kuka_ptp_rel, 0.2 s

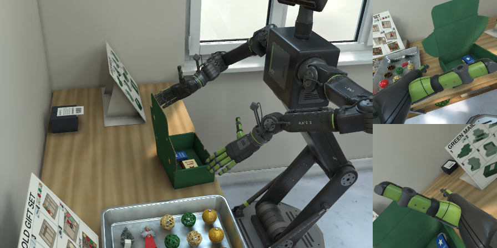R joints 42 39 -58 125 9 -64 145, 513 -43 1014, 47 82 -33, 79 -56 -27, 96, tips 123 3 33, 26 141 99, 4 144 111, -18 145 97, -38 123 85. L joints 9 98 -29 133 64 -36 66, 360 289 944, -7 -37 -93, -99 -8 11, 96, tips 122 -1 32, 26 -141 99, 4 -144 111, -17 -145 98, -37 -121 88. Torso joints 441. Base. Camera 802 1416 1791, -20 -84 -51, -98 22 2

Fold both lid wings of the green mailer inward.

R: PTP_REL {A1 0.12, A2 0.01, A3 0.03, A4 0.09, A5 0.12, A6 -0.13, A7 -0.02}
L: PTP_REL {A1 1.33, A2 -5.98, A3 0.53, A4 1.12, A5 -6.97, A6 -1.95, A7 13.32}
L: GRIP(95.6)
SET_torso({t1 -0.9})
